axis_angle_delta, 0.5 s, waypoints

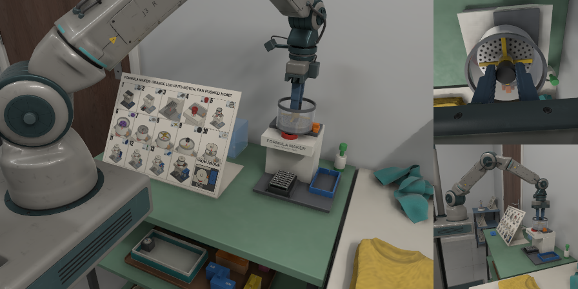R 601 -290 246, 0 0 -100, 100 0 0, 25. Base. Camera -264 -489 582, 79 40 -47, 45 -89 0

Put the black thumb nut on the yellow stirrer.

position: 0.0 0.0 -0.2; rotation: 0.18 -0.12 -0.98 0.3; gripper: 1.9
base: 0.1 0.0 0.1
